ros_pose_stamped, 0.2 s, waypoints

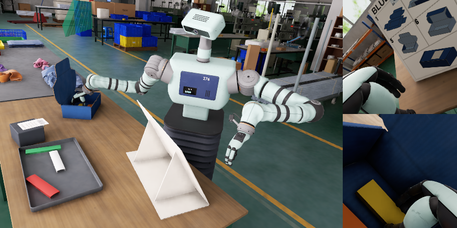R 17 -718 819, 0 0 -100, 26 -97 0, 31, tips 13 17 104, 17 60 105, 3 60 105. L 461 192 942, 0 0 -100, -93 38 0, 32, tips 12 -17 104, 18 -61 105, 4 -62 105. Base. Camera 1299 93 1462, -90 -16 -40, -22 97 10
right_pose: {position: {x: 0.0170, y: -0.7182, z: 0.8186}, orientation: {x: 0.992, y: 0.129, z: 0.000, w: 0.000}}
right_gripper: {position: 0.0307}
right_thumb: {thumb_x: 0.0126, thumb_y: 0.0168, thumb_z: 0.1043}
right_index: {index_x: 0.0172, index_y: 0.0599, index_z: 0.1049}
right_middle: {middle_x: 0.0033, middle_y: 0.0604, middle_z: 0.1048}
left_pose: {position: {x: 0.4609, y: 0.1919, z: 0.9417}, orientation: {x: -0.559, y: 0.829, z: 0.000, w: 0.001}}
left_gripper: {position: 0.0319}
left_thumb: {thumb_x: 0.0124, thumb_y: -0.0171, thumb_z: 0.1043}
left_index: {index_x: 0.0175, index_y: -0.0614, index_z: 0.1048}
left_middle: {middle_x: 0.0036, middle_y: -0.0617, middle_z: 0.1049}
base: {forward: 0.0000, left: 0.0000, turn_left: 0.000}

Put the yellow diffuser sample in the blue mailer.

right_pose: {position: {x: 0.0168, y: -0.7184, z: 0.8160}, orientation: {x: 0.992, y: 0.129, z: 0.000, w: 0.001}}
right_gripper: {position: 0.0167}
right_thumb: {thumb_x: 0.0139, thumb_y: 0.0341, thumb_z: 0.1004}
right_index: {index_x: 0.0169, index_y: 0.0491, index_z: 0.1024}
right_middle: {middle_x: 0.0035, middle_y: 0.0546, middle_z: 0.1031}
left_pose: {position: {x: 0.4610, y: 0.1922, z: 0.9418}, orientation: {x: -0.559, y: 0.829, z: 0.000, w: 0.001}}
left_gripper: {position: 0.0318}
left_thumb: {thumb_x: 0.0126, thumb_y: -0.0173, thumb_z: 0.1044}
left_index: {index_x: 0.0175, index_y: -0.0617, index_z: 0.1048}
left_middle: {middle_x: 0.0037, middle_y: -0.0618, middle_z: 0.1049}
